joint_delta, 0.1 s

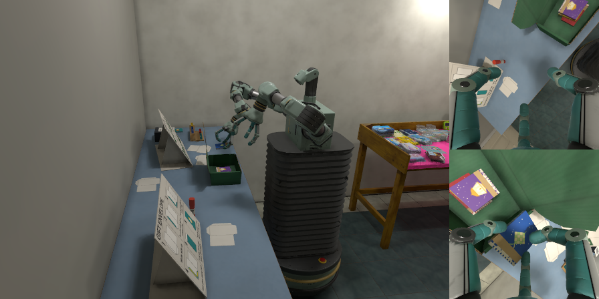R joints 108 34 -106 129 -142 98 -48, 490 -133 149, 51 -4 -86, 37 -89 26, 51, tips 0 -41 142, 15 9 127, -35 24 142. L joints 137 53 -101 125 -111 106 -84, 431 241 331, 44 0 -90, -45 -86 -22, 88, tips 0 52 147, 45 -26 147, -45 -26 146. Torso joints 256. Base. Camera 710 1680 896, -12 -91 -40, -99 13 0

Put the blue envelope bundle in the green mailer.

R488389525437518506515485t500517494i500500500m516478492 L500501500500500500500500t500501500i500499500m500500500 B500500500
